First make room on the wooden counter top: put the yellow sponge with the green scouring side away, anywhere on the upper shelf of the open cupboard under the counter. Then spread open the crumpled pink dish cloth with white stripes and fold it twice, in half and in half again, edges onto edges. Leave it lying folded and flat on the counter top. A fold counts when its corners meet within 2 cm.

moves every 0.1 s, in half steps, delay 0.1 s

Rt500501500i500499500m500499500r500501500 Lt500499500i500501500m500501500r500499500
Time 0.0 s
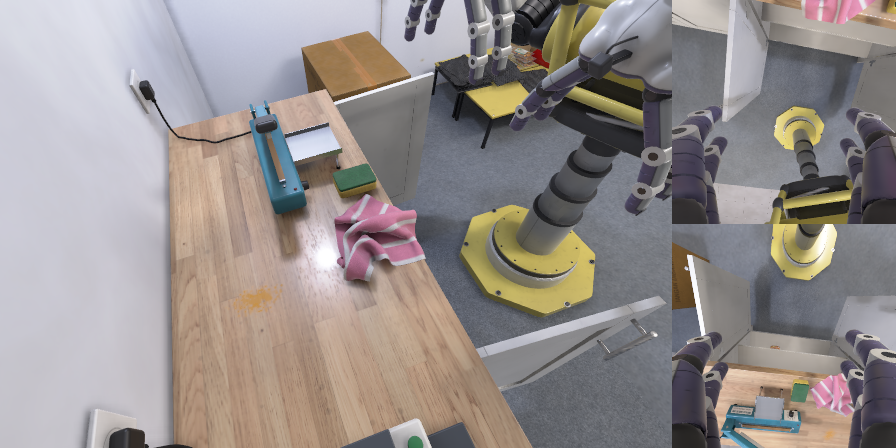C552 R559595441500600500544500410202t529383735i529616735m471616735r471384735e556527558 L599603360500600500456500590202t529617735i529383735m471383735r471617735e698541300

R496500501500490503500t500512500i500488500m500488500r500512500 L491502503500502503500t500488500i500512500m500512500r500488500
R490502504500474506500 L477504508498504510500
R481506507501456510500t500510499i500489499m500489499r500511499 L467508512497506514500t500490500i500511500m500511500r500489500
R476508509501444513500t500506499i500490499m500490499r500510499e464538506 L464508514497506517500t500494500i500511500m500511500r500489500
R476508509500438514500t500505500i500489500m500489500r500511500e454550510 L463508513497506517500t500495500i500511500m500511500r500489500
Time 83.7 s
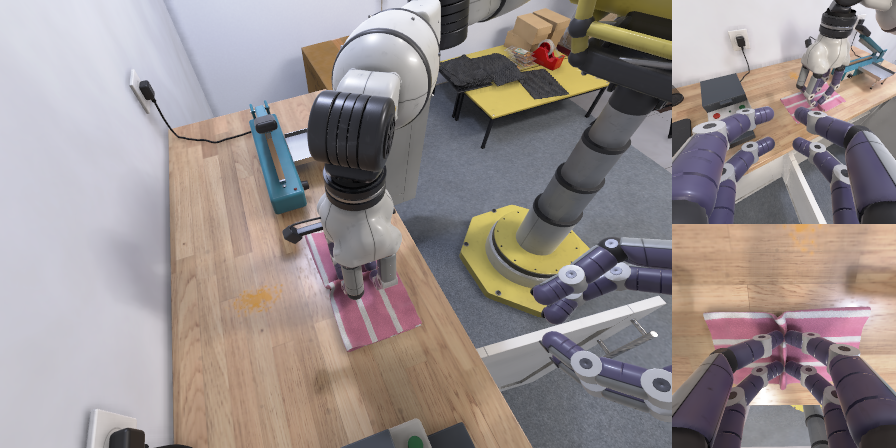C552 R500646330500600500470500595000t529488735i529513735m471513735r471487736e548575438 L560604285417553516518499598033t529529735i529471734m471471735r471528735e744590262

Rt500509496i500487494m500487494r500513494
Rt500520490i500471486m500472485r500528485
Rt500529485i500458477m500458476r500541476
Rt500530484i500457476m500457475r500542475
Rm500458476r500542476
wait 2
R503480497496500498500
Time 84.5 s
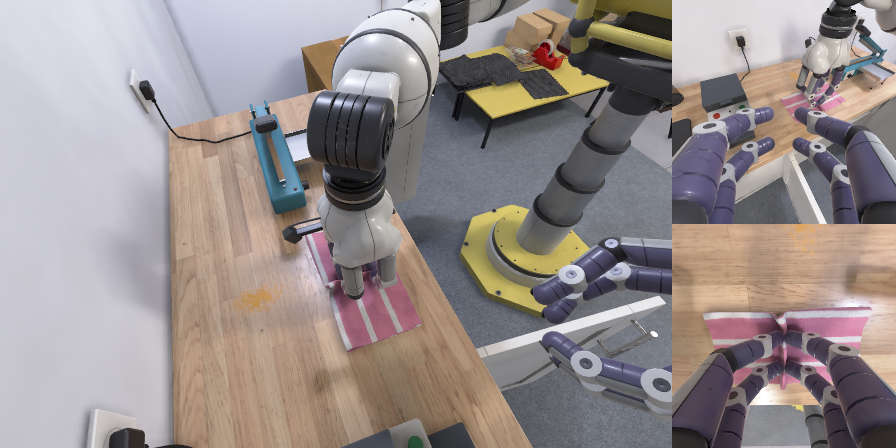C552 R500646330500600500470500595000t530488735i529513735m471513735r471487735e548575438 L560604285417553516518499598033t529529735i529471734m471471735r471528735e744590262

R504456496492500497500
R507438493489500497500
R510432488487500495500
R513436479486500494500
R516440471485500492500
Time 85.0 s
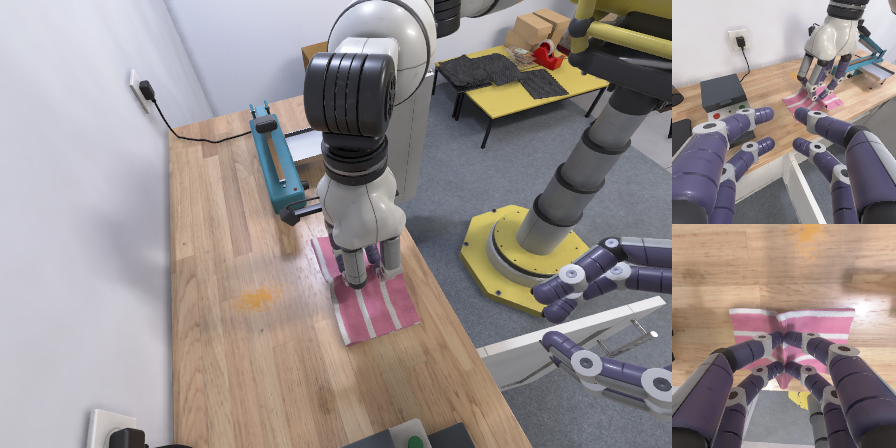C552 R502635328501600492470508595000t530488735i529512735m471513735r471487735e544571442 L560604286416553516518499598033t529529735i529471734m471471735r471528735e744590261

R519446465483500494500
R520446460482500495500
R520450460480500494500
R520448460482500492500
R515456466483500494500
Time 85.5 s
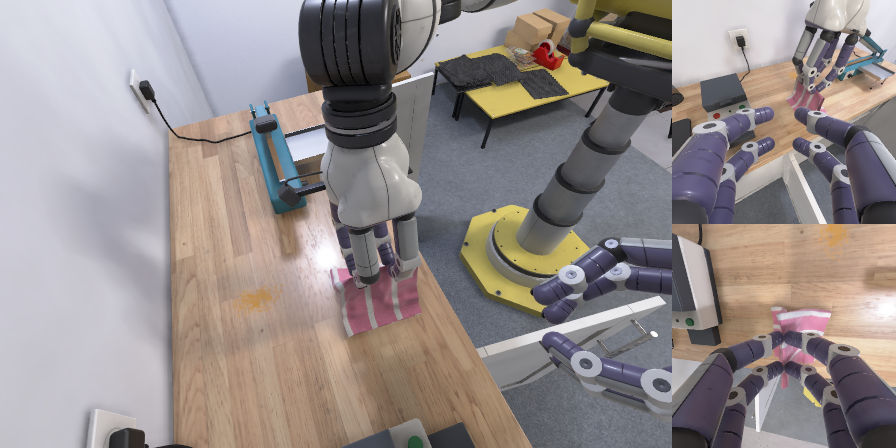C552 R508620318506597478470523593000t530488735i529512735m471512735r471487735e544567443 L560604285417553516518499598033t529529735i529471734m471471735r471528735e744590262

R514464471486500497500
R506482483
R502494493496500498500
hold
hold
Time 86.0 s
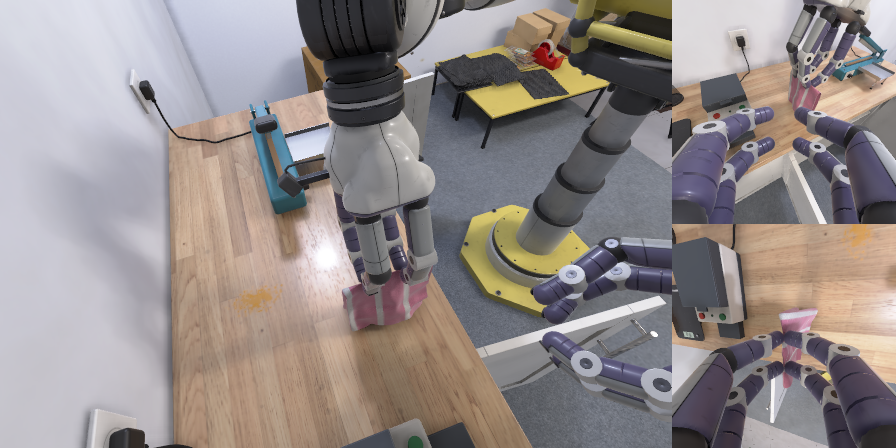C552 R510612312509595469471532590000t530488735i529512735m471512735r471487735e544564443 L561604285417553516518499598033t529529735i529471734m471471735r471528735e744590262

hold
hold
R500500500
hold
hold
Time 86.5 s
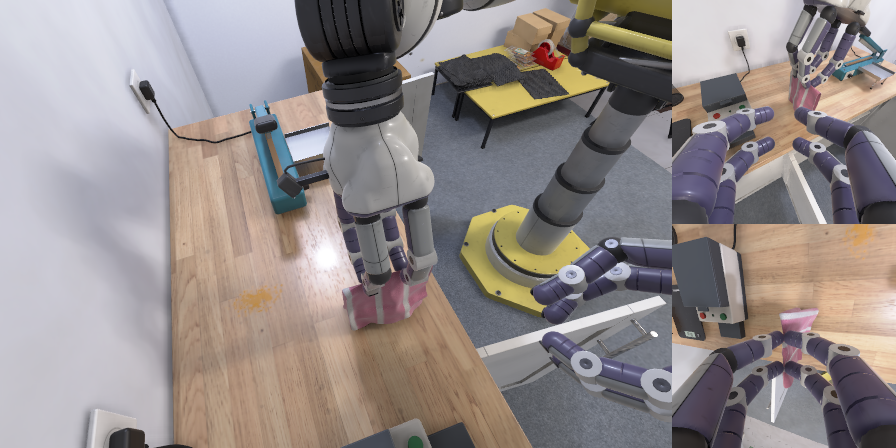C552 R510612312510594469471533590000t530488735i529512735m471512735r471487735e544565443 L560604285417553516518499598033t529529735i529471734m471471735r471528735e744590261

hold
hold
hold
hold
hold
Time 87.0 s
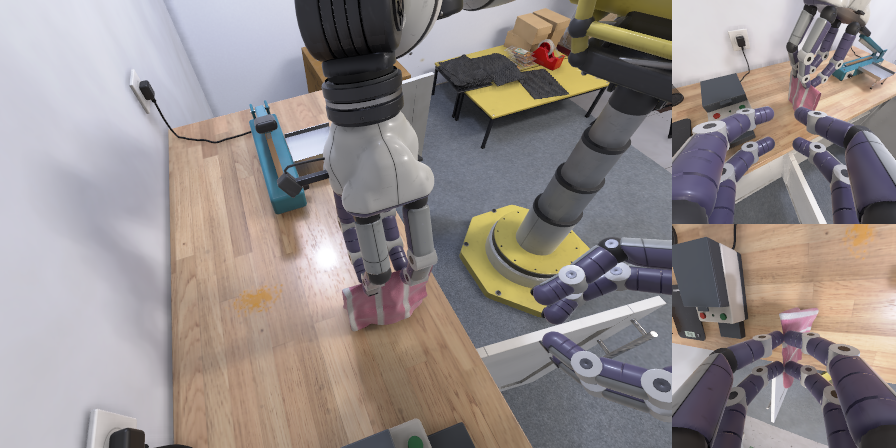C552 R510612312510594469471533590000t530488735i529512735m471512735r471487735e544565444 L560604285417553516518499598033t529529735i529471734m471471735r471528735e744590261

hold
hold
hold
hold
hold
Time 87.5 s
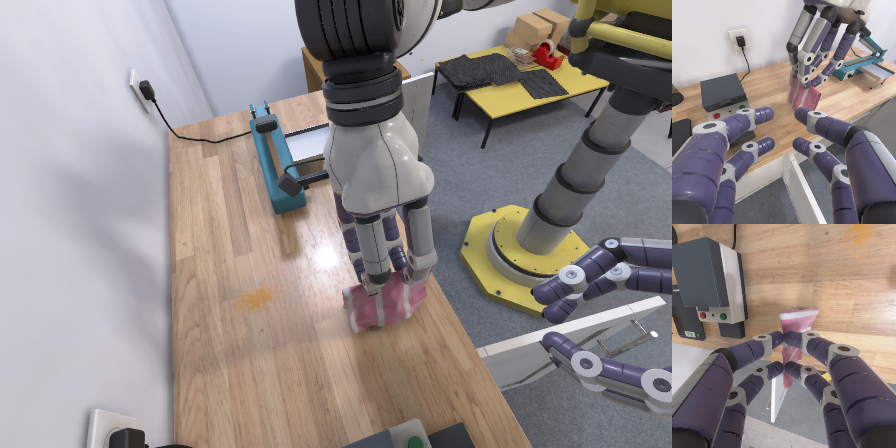C552 R510612312510594469471533590000t530488735i529512735m471512735r471487735e544565444 L560604285417553516518499598033t529529735i529471734m471471735r471528735e744590261

hold
hold
hold
hold
hold
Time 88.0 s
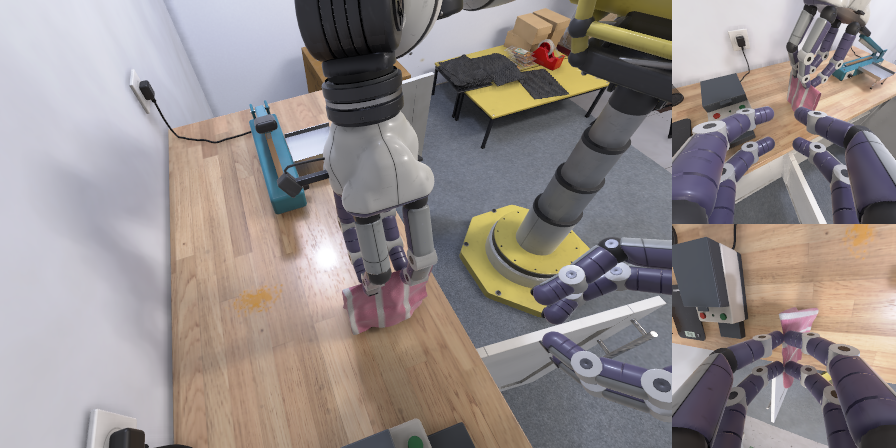C552 R510612312510594469471533590000t530488735i529512735m471512735r471487735e544565444 L560604285417553516518499598033t529529735i529471734m471471735r471528735e744590261

hold
R500484500
R499470501
R497474517
R492494535
R483516549
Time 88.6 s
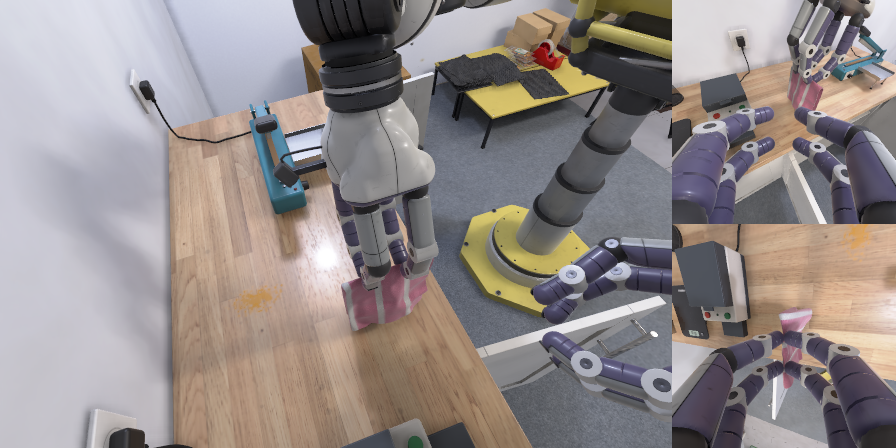C552 R510608313510594469471533590000t530488735i529512735m471512735r471487735e544563444 L561604285416553516518499598033t529529735i529471734m471471735r471528735e744590262

R480526555
R484532553
R483536555
R483540552e466540551
R484544550e470544550
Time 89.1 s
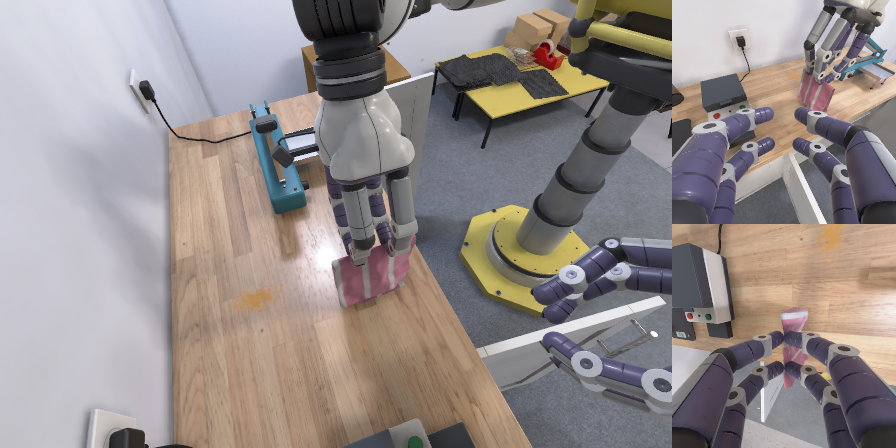C552 R506614326508594468471533590000t530488735i529512735m471512735r471487735e531570461 L560604285416553516518499598033t529529735i529471734m471471735r471528735e744590261

R484546548
R486548546499498496500
R486544546
R484544548500500497500
R487542545
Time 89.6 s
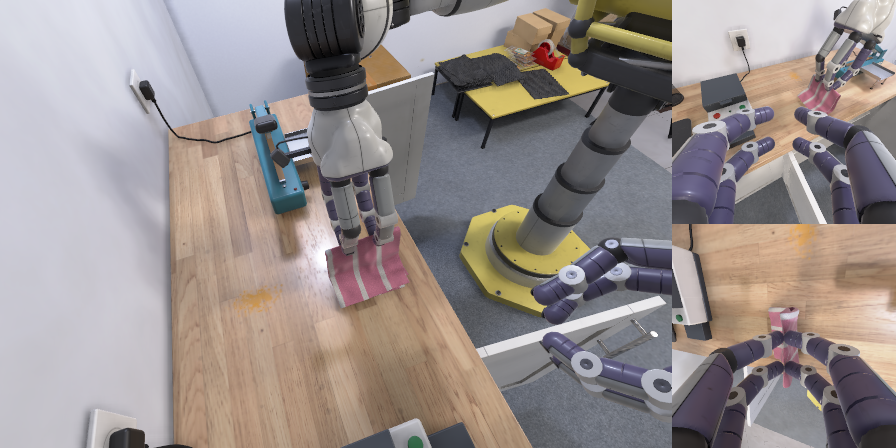C552 R502626339509594467471534589000t530488735i529512735m471512735r471487735e523581475 L560604285416553516518499598033t529529735i529471734m471471735r471528735e744590261

R487542542
R487540542
R487536542
R487534542
R488534539
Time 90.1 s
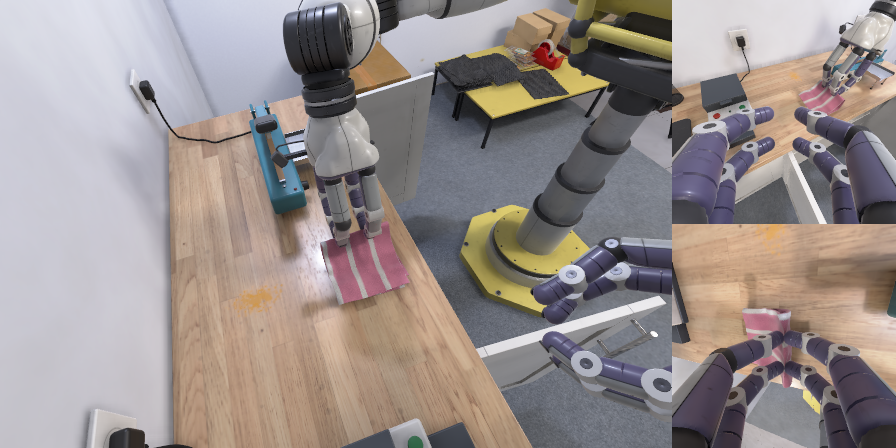C552 R498636350509594467472534590000t530488735i529512735m471512735r471487735e518589488 L560604285416553516518499598033t529529735i529471734m471471735r471528735e744590261

R488532536
R491526531
R494516520
hold
hold
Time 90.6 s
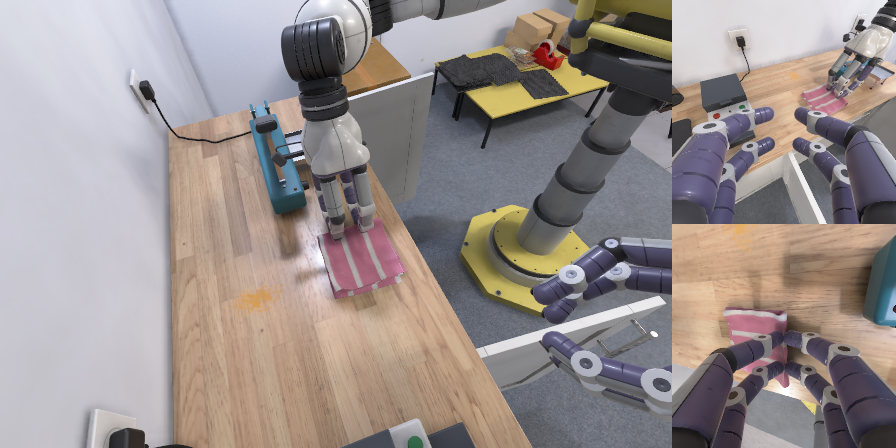C552 R496644359510594467472534590000t530488735i529512735m471512735r471487735e516594497 L560604286416553516518499598033t529529735i529471734m471471735r471528735e744590261

hold
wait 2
Ri500458477
Rt500522488i500468482m500468482r500533482
Rt500502495i500492493m500492493r500509493
Rt500485499i500514499m500513499r500487498
